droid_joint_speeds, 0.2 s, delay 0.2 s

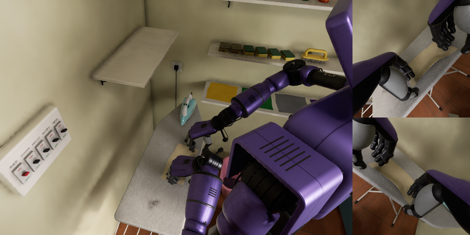R joints 75 11 -112 93 -141 44 -120, 632 122 921, -3 -2 -100, 67 74 -4, 48, tips 27 43 218, 37 116 220, 7 118 219, -22 119 213, -48 125 192. L joints -4 31 -35 131 -12 -96 70, 490 315 922, -2 -1 -100, -87 -49 3, 49, tips 26 -43 218, 37 -118 219, 7 -117 220, -22 -117 213, -48 -124 191. Torso joints 730. Camera -97 732 2089, 63 -37 -69, -50 -87 2

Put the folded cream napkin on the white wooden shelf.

[-0.04, -0.01, -0.01, -0.05, -0.03, -0.03, 0.00, 0.79, 0.001, 0.022, -0.005, 0.000, -0.011, -0.005, 0.000, 0.000, 0.000, 0.000, 0.000, 0.000, 0.000, -0.012, 0.000, -0.03, -0.01, -0.01, -0.05, -0.03, 0.07, 0.02, 0.78, 0.002, 0.009, 0.000, 0.000, 0.000, 0.000, 0.000, 0.002, 0.000, 0.000, 0.000, 0.000, 0.000, 0.000, 0.000, 0.000]
